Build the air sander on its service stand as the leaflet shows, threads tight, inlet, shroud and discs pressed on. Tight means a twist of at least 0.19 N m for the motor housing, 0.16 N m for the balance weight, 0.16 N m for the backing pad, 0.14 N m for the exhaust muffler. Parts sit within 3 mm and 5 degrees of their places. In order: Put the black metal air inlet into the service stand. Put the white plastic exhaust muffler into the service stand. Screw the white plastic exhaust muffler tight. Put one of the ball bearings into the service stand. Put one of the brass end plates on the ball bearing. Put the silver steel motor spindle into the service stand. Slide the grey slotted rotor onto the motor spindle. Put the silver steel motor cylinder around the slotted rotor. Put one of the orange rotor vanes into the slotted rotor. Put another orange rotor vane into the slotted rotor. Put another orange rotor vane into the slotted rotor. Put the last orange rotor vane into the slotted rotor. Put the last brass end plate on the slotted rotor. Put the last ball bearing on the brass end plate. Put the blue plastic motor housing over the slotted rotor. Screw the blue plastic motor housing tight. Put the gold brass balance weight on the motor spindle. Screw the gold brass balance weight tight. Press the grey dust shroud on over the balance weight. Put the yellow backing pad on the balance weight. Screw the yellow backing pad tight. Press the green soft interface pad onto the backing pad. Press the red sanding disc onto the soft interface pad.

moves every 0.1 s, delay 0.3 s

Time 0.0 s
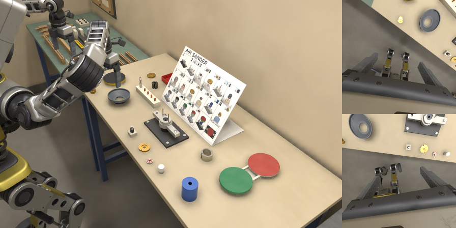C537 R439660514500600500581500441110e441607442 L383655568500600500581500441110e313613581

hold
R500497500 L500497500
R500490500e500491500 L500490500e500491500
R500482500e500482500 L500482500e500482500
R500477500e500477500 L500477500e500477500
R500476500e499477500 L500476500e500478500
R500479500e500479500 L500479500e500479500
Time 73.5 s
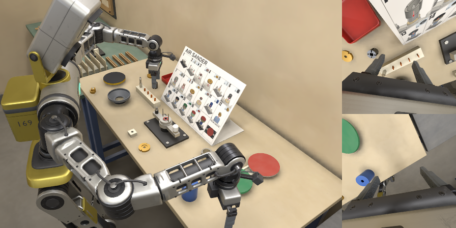C537 R539691387500600500522500403110e471645365 L483706587500600499485500401075e412645599

L490512551500489500500
L490511551501489500500
L490511550501489500500
L491510546500490500500
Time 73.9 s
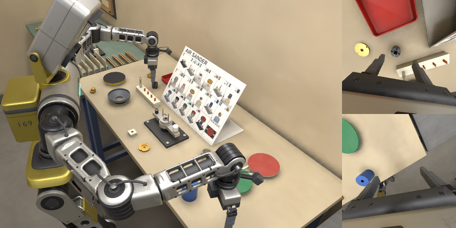C537 R539690387500600500522500403110e472646365 L478711609500600499502499400075e408646600

L492509540500491500500
L494507530501493500500
L497504519501496500500
L499502509
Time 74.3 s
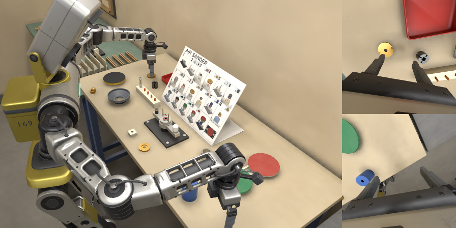C537 R539690387500600500522500403110e472646365 L473716632500600499519499402075e411648600

hold
L500500500
hold
hold
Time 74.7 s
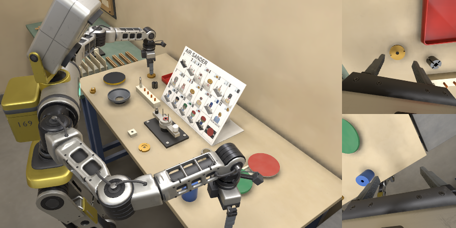C537 R539691387500600500522500403110e472646365 L473717637500600500522500403075e413649599

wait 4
L501506502500499500500
L502512504
L503518504
L503520504
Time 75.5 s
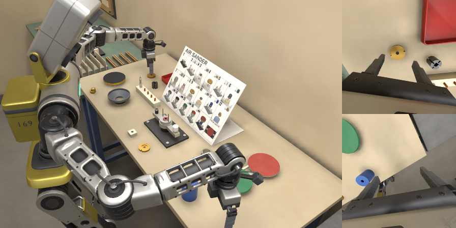C537 R539691387500600500522500403110e472646365 L472717637500600500523500403075e413649599

L502518503
L501513501
L500507501
hold
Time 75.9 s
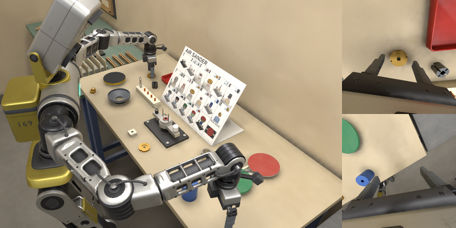C537 R539691387500600500522500403110e472646365 L474725639500600500523500403075e417652598

L500500500
hold
L500500500500499500460
L500500500500499500460
L500500500500500500460
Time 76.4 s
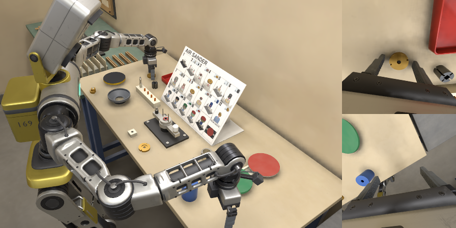C537 R539691387500600500522500403110e472646365 L474728639500600500523500403075e419654597

L500500500500501500490
L500500500500500500490
L500500500500500500490
hold
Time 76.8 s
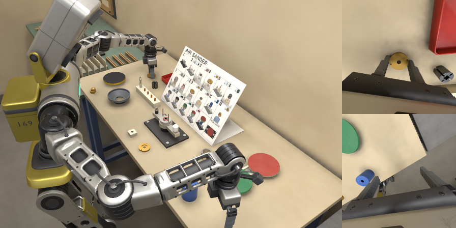C537 R539691387500600500522500403110e472646365 L474728639500600500523500403049e419654597

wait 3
L500490497e496491503
L501480492500501500500
L504475479500502500500
L506475466500502500500
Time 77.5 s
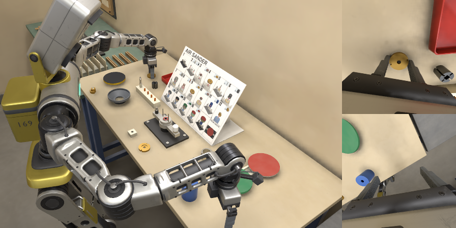C537 R539691388500600500522500403110e472646365 L474726639500600500523500403049e418653597

L508478456500502500500
L509482452
L510485450499501500500
L510487449499502500500
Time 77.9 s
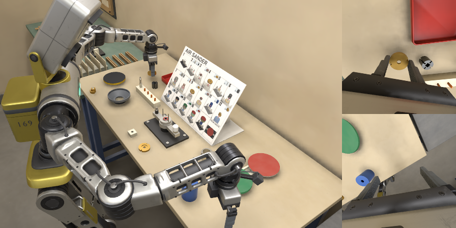C537 R539691387500600500522500403110e472646365 L476717629500600501521501402049e412649599

L510487448e503494500
L510487448500502500500
L509487449500502500500
L509488449499502500500
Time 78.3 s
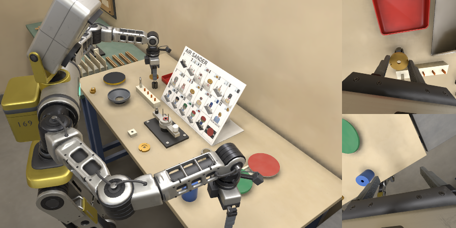C537 R539691387500600500522500403110e472646365 L480711607501600500519500402049e408646600

L510487449499502501500
L510487449499502501500
L510487449500502500500e524495493
L509488449500502500500e525494490
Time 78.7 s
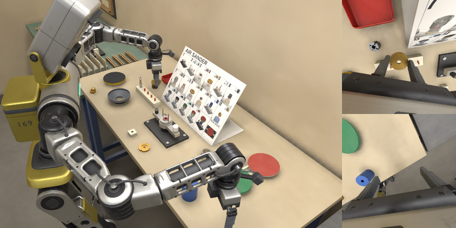C537 R539690387500600500522500403110e472646365 L485705582500600500516500401049e415645599

L509487449500503500500e528492488
L510487449
L510487449499502500500
L510488449499502500500
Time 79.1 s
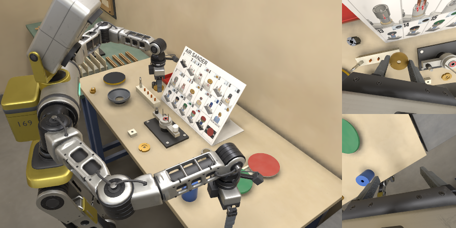C537 R539690387500600500522500403110e472645365 L488700563500600501513501401049e423643596

L510488449500502500500
L509490449500502500500
L509495451e529495475
L508501457499502499500e526496474
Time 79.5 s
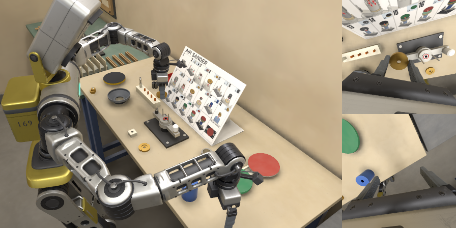C537 R539690387500600500522500403110e472646365 L493694538500600500510500400049e440640586

Re499498499 L506509471
L503512485500502500500
L501508495
L500504499
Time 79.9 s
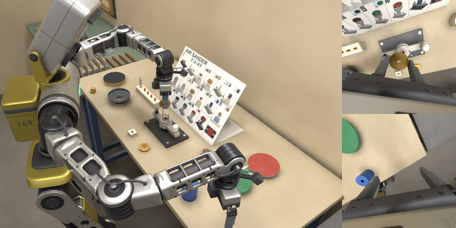C537 R539691387500600500522500403110e472645365 L496694521500600500507500400049e449639578

hold
hold
hold
hold
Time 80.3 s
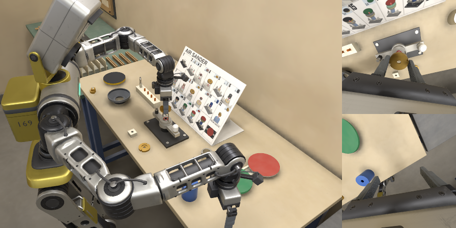C537 R539691387500600500522500403110e471645365 L497697519500600500506500400049e452640575

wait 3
L500503500500499500500
L500507500
L500509500499499500500
L500508500
hold
L500501500
hold
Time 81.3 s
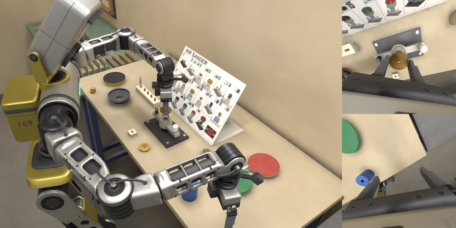C537 R539691387500600500522500403110e471645365 L497699518500600500507500400049e452641575

hold
L500506500
L500513500
L500517500
L500517500
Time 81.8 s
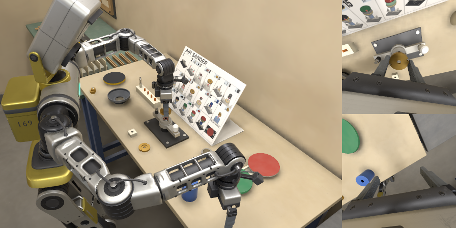C537 R539691387500600500522500403110e471645365 L497700519500600499507499400049e452642575

L500515500
L500512500
L500507500
hold
